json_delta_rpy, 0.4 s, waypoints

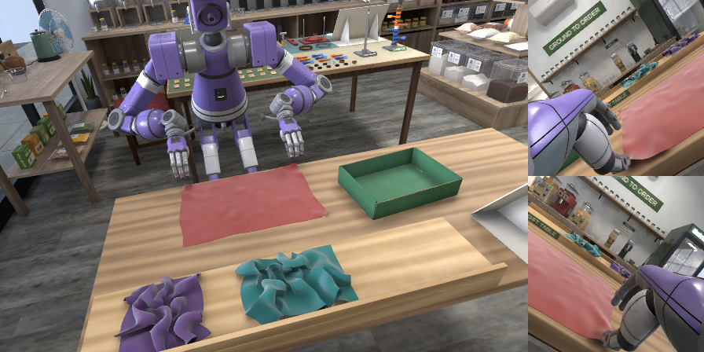R 467 -186 55, 50 0 -87, 87 0 50, 40, tips 15 19 124, 21 74 125, 4 74 125, -13 75 122. L 469 193 55, 50 0 -87, -87 1 -50, 39, tips 15 -20 124, 21 -74 125, 4 -74 125, -12 -75 122. Base. Camera 1433 -85 658, -81 14 -57, 22 97 -7

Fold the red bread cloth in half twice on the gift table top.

{"right": {"position": {"x": -0.8, "y": -0.4, "z": -1.2}, "rotation": {"roll": -0.2, "pitch": -0.1, "yaw": -0.1}, "thumb": {"thumb_x": 0.1, "thumb_y": -0.4, "thumb_z": 0.0}, "middle": {"middle_x": 0.0, "middle_y": 0.6, "middle_z": 0.0}, "ring": {"ring_x": 0.1, "ring_y": -0.7, "ring_z": -0.1}}, "left": {"position": {"x": -2.3, "y": 0.0, "z": -1.9}, "rotation": {"roll": 0.1, "pitch": 0.0, "yaw": 0.1}, "thumb": {"thumb_x": 0.2, "thumb_y": -0.3, "thumb_z": 0.0}, "index": {"index_x": -0.1, "index_y": 0.6, "index_z": 0.0}, "middle": {"middle_x": 0.0, "middle_y": 0.1, "middle_z": 0.0}, "ring": {"ring_x": 0.0, "ring_y": -0.5, "ring_z": 0.0}}, "base": {"forward": 0.3, "left": 0.0, "turn_left": 0.0}}
